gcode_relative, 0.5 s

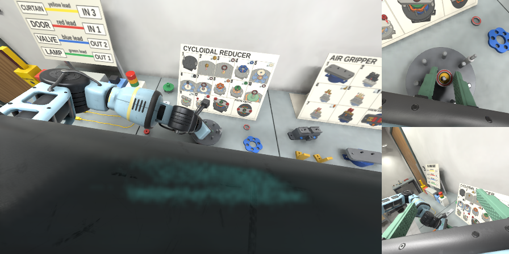R 333 -262 1355, 55 83 -11, 82 -56 -11, 110. L 403 -9 919, 41 -44 -80, -73 -68 0, 30. Base. Camera 78 12 1429, 53 9 -84, 17 -99 0

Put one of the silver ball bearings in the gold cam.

T2 G91 G1 X-0.4 Y-0.5 Z-7.0 A0.0 B0.0 C0.0 S0.0
